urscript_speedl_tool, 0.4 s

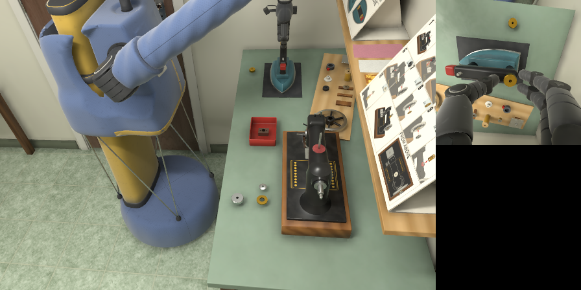R 205 861 1491, 0 100 0, 10 0 100, 37, tips 0 -30 176, 15 30 178, -15 29 178. Base. Camera 1801, -7 70 71, 100 9 0

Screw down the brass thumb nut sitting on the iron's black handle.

speedl(in_tool([-0.005, 0.002, 0.001, -0.01, -0.01, -1.87]), a=5)
rq_move(192)
set_thumb([0.000, 0.000, 0.000])
set_index([0.000, 0.000, 0.000])
set_middle([0.000, 0.000, 0.000])
set_base([0.000, 0.000, 0.000])
